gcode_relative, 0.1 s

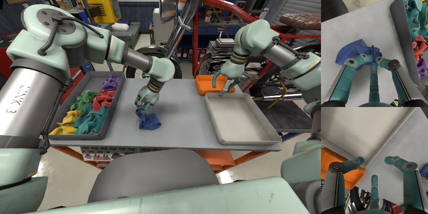R 488 -370 1059, -1 1 -100, 0 100 1, 56, tips 0 -36 147, 31 18 147, -31 18 147. L 456 47 995, 0 47 -88, 4 88 47, 3, tips 0 5 148, 10 -7 146, -9 -7 147. Base. Head -7 50. Camera 103 -12 1422, 64 -7 -77, -11 -99 0

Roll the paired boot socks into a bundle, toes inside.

T1 G91 G1 X0.0 Y0.0 Z0.0 A0.0 B0.0 C0.0 S56.2
T2 G91 G1 X-0.8 Y-8.5 Z-6.2 A1.5 B-0.6 C0.4 S23.4
